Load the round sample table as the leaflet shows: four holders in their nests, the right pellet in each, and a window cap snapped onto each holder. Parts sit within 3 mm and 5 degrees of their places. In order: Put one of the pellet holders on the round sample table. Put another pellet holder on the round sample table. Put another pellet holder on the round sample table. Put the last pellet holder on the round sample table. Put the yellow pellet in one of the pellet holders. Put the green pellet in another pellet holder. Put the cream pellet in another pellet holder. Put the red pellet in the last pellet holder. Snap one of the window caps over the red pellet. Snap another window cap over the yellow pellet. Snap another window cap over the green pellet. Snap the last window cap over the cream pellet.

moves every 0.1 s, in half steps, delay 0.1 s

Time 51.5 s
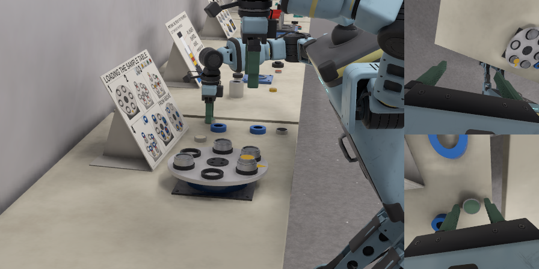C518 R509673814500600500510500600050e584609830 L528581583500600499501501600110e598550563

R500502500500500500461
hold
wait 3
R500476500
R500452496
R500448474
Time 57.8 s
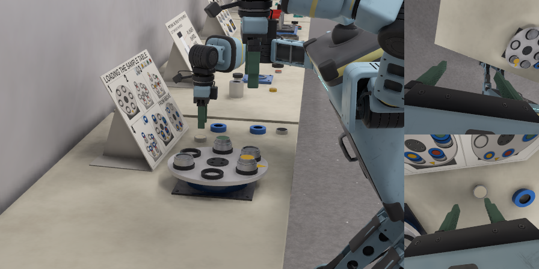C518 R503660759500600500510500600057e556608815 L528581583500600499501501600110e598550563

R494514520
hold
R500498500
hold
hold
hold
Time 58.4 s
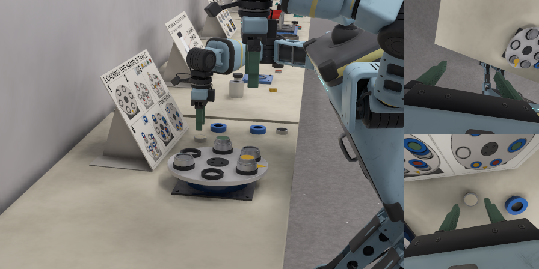C518 R501664764500600500510500600057e558609817 L528581583500600499501501600110e598550563

R500518498
R500534496
R500542498
R500538500
R500528500
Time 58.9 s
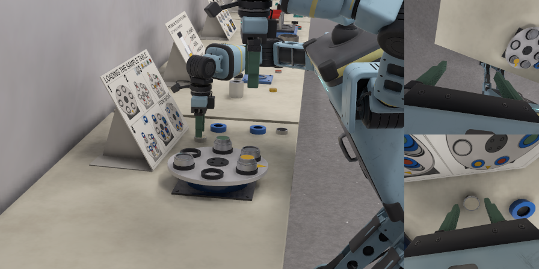C518 R501671764500600500510500600057e558611816 L527581583500600499501501600110e598550563

R500514500500500500460
R500506498500500500460
R500504498500500500460
R500502500500500500461
hold
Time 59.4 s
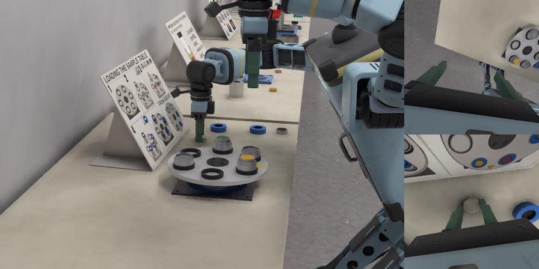C518 R501673764500600500510500600038e558613816 L528581583500600499501501600110e598550563

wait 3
R500476500
R500450496
R498444478
R497454454
R493464428e457482463
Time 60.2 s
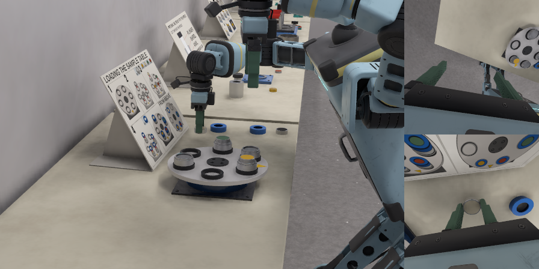C518 R501665760500600500510500600038e557610816 L528581583500600499501501600110e598550563

R490470408e445484449
R488472398e441488439
R488472396e441490431
R490472398e445486427
R490472398
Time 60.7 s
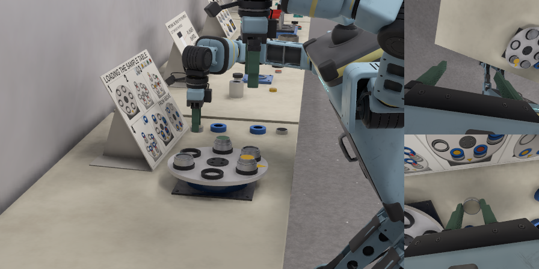C518 R498656735500600500510500600038e543607801 L528581583500600499501501600110e598550563

R490470400
R490468400
R490468398
R490470398e469478411
R490474398e475478410
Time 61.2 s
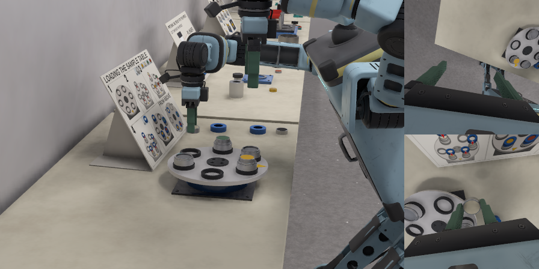C518 R496648708500600500510500600038e531603779 L527581583500600499501501600110e598550563

R490478396e482482406
R490484396e486488398
R488490396e494492398
R488502398e500496396
R490512406e506500402
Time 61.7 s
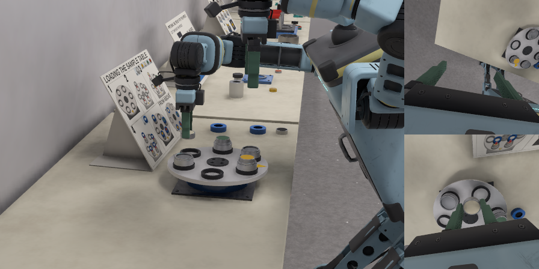C518 R493644680500600500510500600038e526599752 L527581583500600499501501600110e598550563

R491520428
R495522454
R496516478
hold
hold
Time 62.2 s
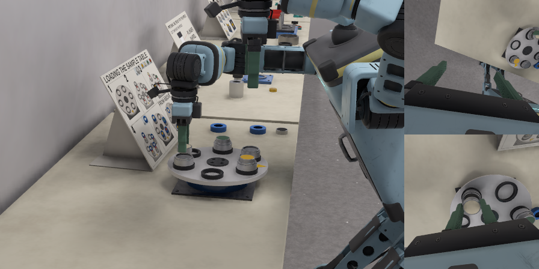C518 R491648666500600500510500600038e527600734 L527581583500600499501501600110e598550563

hold
R500508500
R498516500
R498518500
R500516500
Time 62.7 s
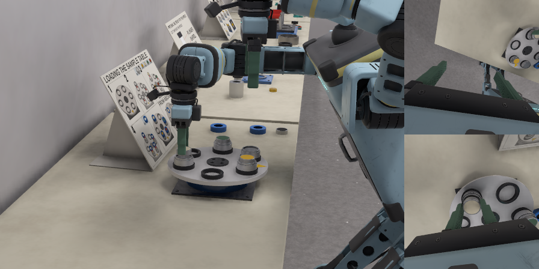C518 R491650666500600500510500600038e527601734 L527581583500600499501501600110e598550563

R500514500
R500510500
hold
R500504500
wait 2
R500502500500500500514
hold
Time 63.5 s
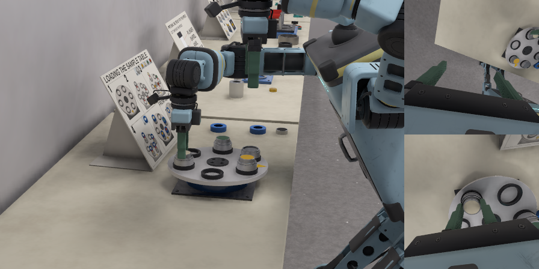C518 R491652666500600500510500600038e527603734 L528581583500600499501501600110e598550563

R500500500
R500494500
R500476500
R500458504
R504452522500498502500
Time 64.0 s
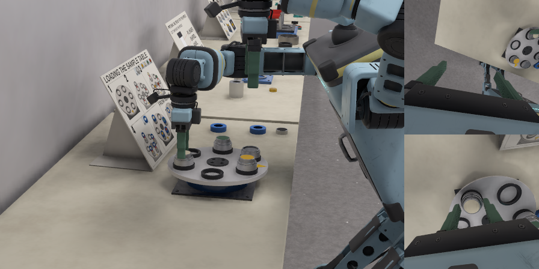C518 R491651666500600500510500600052e527602734 L527581583500600499501501600110e598550563

R509456546500496502505e493474554
R513464576500494504500e493476588
R516476598500492506500
R518486608500490506500
R520496610502490506500
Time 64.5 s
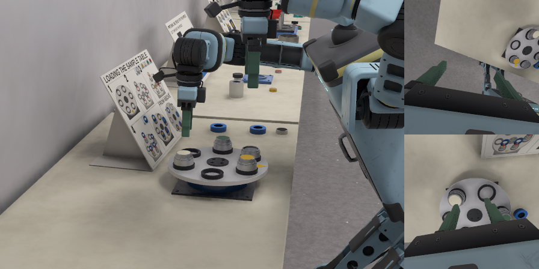C518 R493640681496600500505501600057e526596751 L527581583500600499501501600110e598550563

R518500610502488506500e520502614
R516502610500488508500e528504612
R516504612500488508500e538508615
R518506612500488508500e546510611
R518504610500486508500e554508605
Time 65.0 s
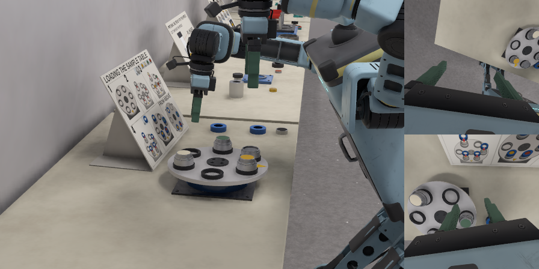C518 R498640710488599499495501600057e532597782 L528581583500600499501501600110e598550563

R520502608500486510500
R520502608500488510500
R520504610500488508500
R520500608500486508500
R520500608500486508500
